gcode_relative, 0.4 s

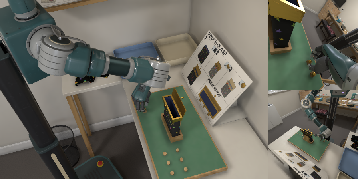R 392 -110 66, 0 0 -100, -91 -41 0, 24, tips 16 27 124, 24 66 125, 6 66 125, -10 41 66, -21 39 60. Base. Camera -58 -823 1066, 34 61 -72, 82 -57 -9

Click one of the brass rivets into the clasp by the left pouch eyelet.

G91 G1 X0.5 Y0.9 Z-7.7
